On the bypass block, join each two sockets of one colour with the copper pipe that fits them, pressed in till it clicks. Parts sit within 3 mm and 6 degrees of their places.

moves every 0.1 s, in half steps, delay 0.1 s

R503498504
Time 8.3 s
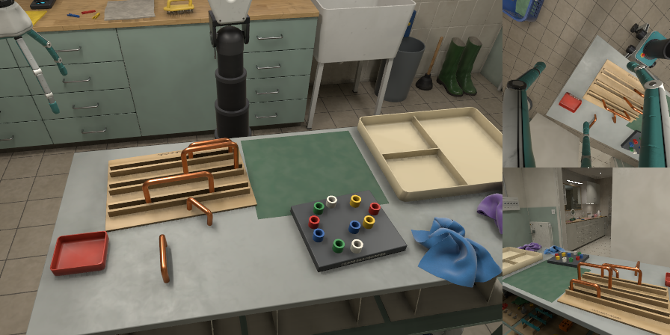C543 R375622443500600501597499524175t500404700i583548700m417548700e350543529

B499501505
B495503518
B489505536
B484508552
B481510562
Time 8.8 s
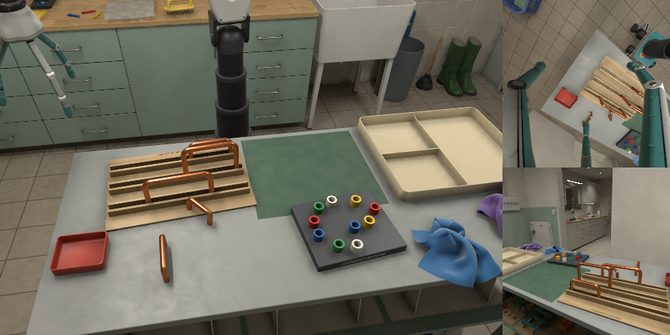C543 R385622438501600501595499530175t500404700i583548700m417548700e353543525

B480510568
B480509568
B482508562
B485507551
B490505535
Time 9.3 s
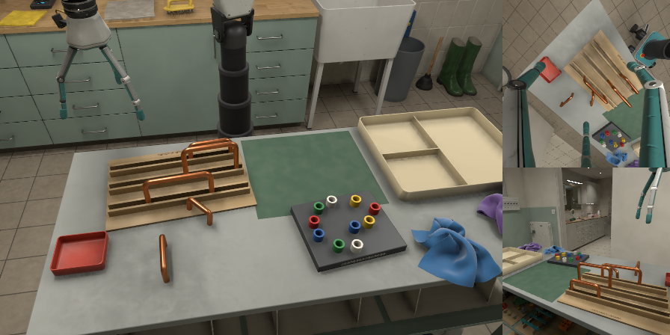C543 R422622431500600501586500551175t500404700i583548700m417548700e371543507

R496498501 B496503517
B500501511
B503501519
B504502534
B506503548
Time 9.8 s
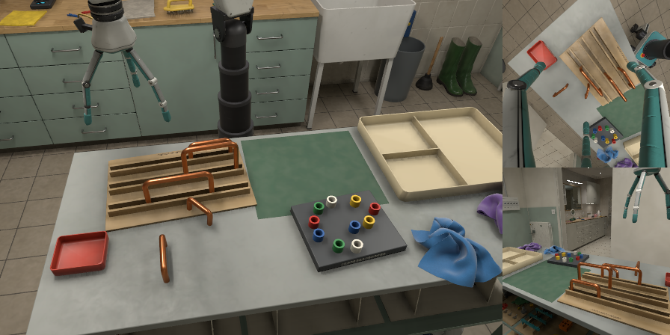C543 R435622428500600501581499558175t500404700i583548700m417548700e379543500

B507504560
B509504569
B510505574
B510504576
B509504575
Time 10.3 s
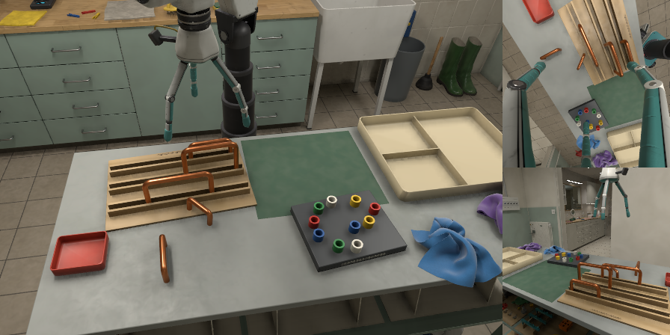C543 R485622418499600501564499577175t500404700i583548700m417548700e414542473

B508504570
B508504561
B506503549
B504502535
B502501520
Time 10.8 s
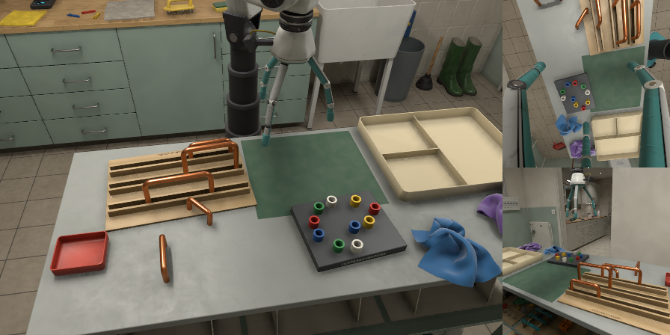C543 R523622420499600501548500588175t500404700i583548700m417548700e440543460

hold
hold
hold
hold
hold
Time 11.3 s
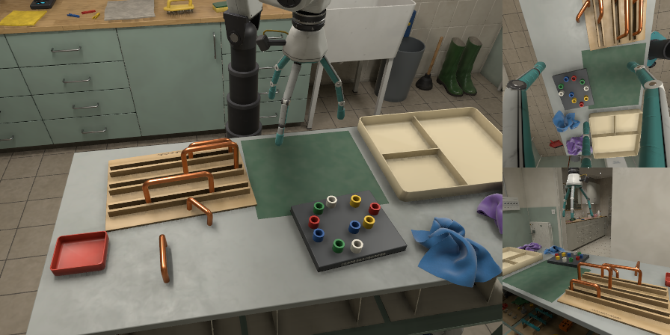C543 R526622420499600501546499589175t500404700i583548700m417548700e445543458

hold
R475514491500508500500t500505500i495497500m505497500
R451532478500516500500t500511500i491495500m510495500
R421554464500526500500t500512500i490494500m510494500
R405566454500532500500t500511500i491495500m509495500e441554510
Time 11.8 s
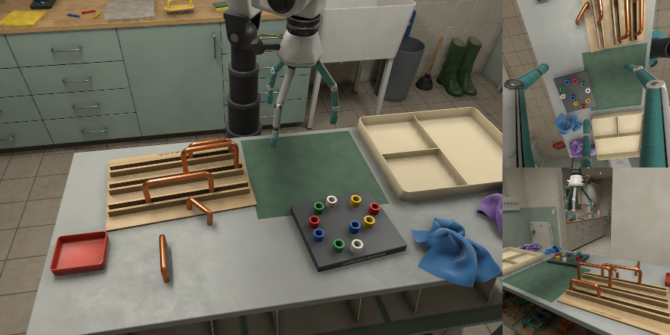C543 R520626417500600501552499586157t500415700i574542700m427542700e440548459

R394574449500536500500t500511500i490495500m509494500
R390576448498538502500t500511500i491495500m509495500
R388576448498538502500t500511500i491494500m509495500
R388576448498538502500t500511500i491494500m510495500
R390572444500538500500t500511500i490494500m510494500
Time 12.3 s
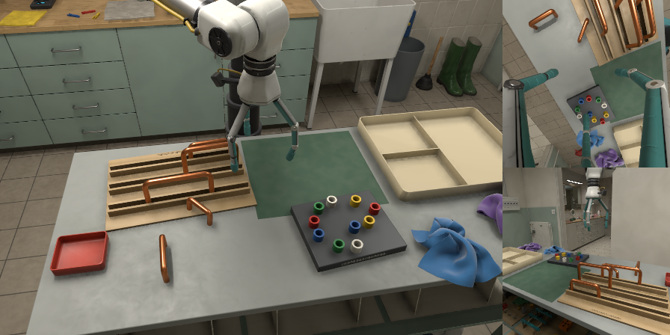C543 R500641407500600501571499570121t500434700i558533700m442534700e431548463

R389572440500538500500t500511500i490495500m510494500
R389570438498538500500t500511500i490495500m510494500
R389572440498538500500t500511500i490494500m510494500
R389572442498538500500t500512500i490494500m510494500
R390574444498538500500t500512500i490494500m510494500
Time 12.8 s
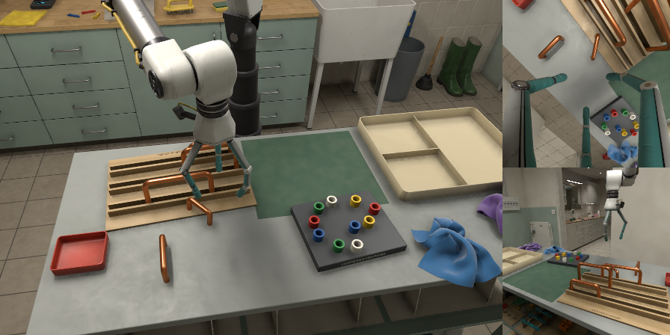C543 R478655395500600502587499550082t500453700i542524700m459524700e429549464

R392574446498538502500t500512500i490494500m510494500
R392574448498538502500t500512500i489494500m511494500
R393578452498536502500t500513500i489494500m511494500
R397582453498534500500t500506500i489494500m510494500
R416578461498524500500t500505500i495497500m505497500
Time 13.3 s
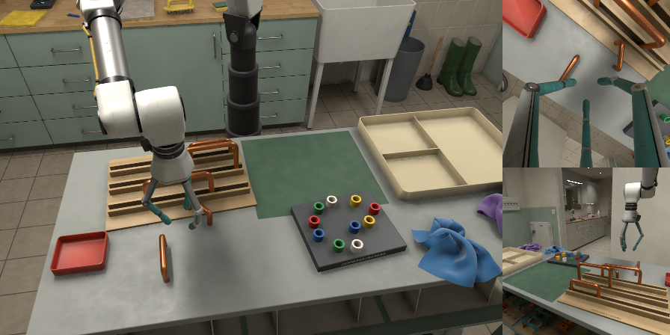C543 R458671384500600502596499527043t500473700i524514700m476514700e429558461

R438570470t500505499i496497499m504497499
R465548482t500515496i485491495m515491495
Rt500499500i499499500m501500500
Rt500495501
Rt500493502
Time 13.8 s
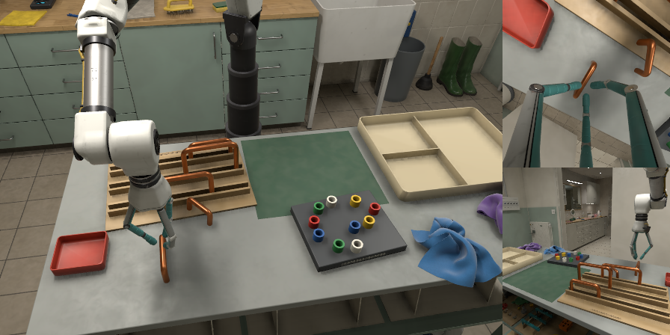C543 R450680380500600501598499521027t500479699i517509698m483510698e431565459

R499496504
Ri501501500
R499500504
R502514502
R504532501498500500500
R504542499
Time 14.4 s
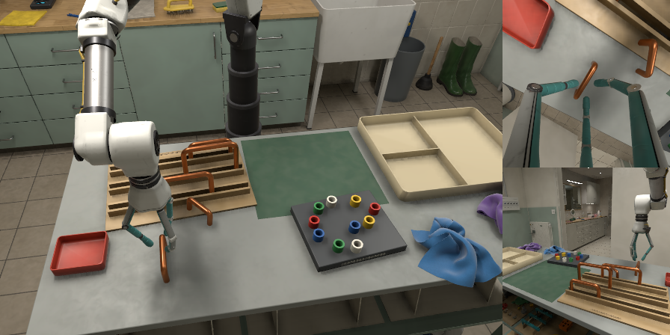C543 R450683380500600501598500521036t500475700i521512699m479512699e432567459

R500544500
R498538500
R498532502
R499520504
R499510504
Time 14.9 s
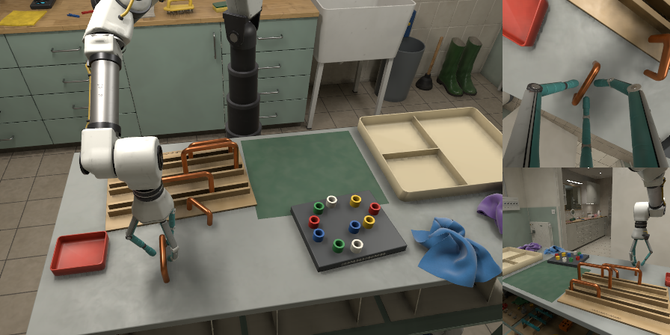C543 R450691379500600501598500521036t500475700i521512699m479512699e433572458

hold
Rt500503500i498499500m502498500
Rt500505500i496498500m504497500
Rt500505500i496498500m504497500
Rt500505500i496497500m504498500
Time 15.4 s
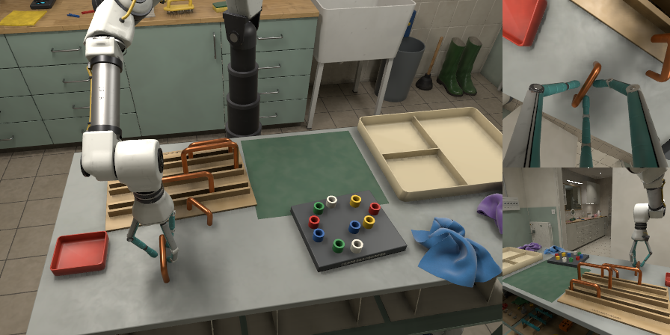C543 R449691379500600500598500521029t500480700i519511699m482510700e434573458

Rt500505500i496497500m504498500
Rt500505500i496498500m504498500
R499494504t500501500i495498500m505497500
R499488504i495497500m505497500
R499478504i495496499m505496499
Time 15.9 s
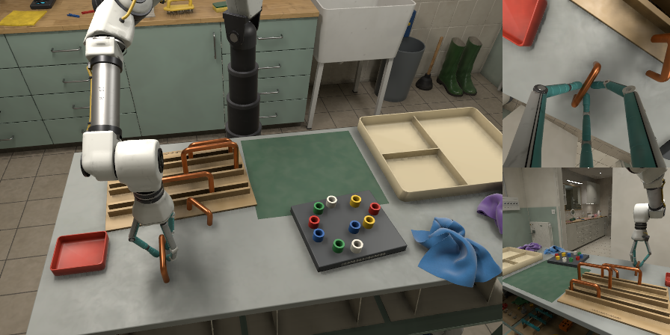C543 R449691379500600500598500521019t500483700i513508700m487508700e434573458

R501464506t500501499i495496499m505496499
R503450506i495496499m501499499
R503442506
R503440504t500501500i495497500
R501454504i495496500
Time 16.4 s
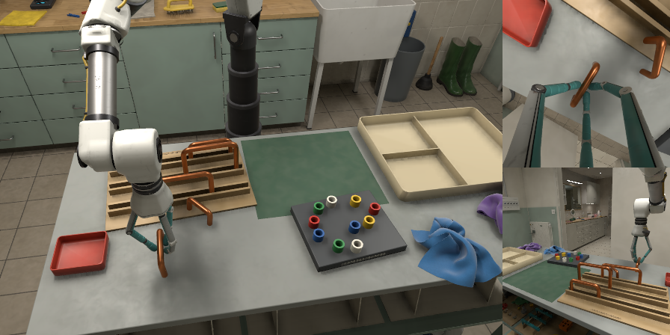C543 R450684379500600500598500521015t500481700i509506700m490507699e432568459

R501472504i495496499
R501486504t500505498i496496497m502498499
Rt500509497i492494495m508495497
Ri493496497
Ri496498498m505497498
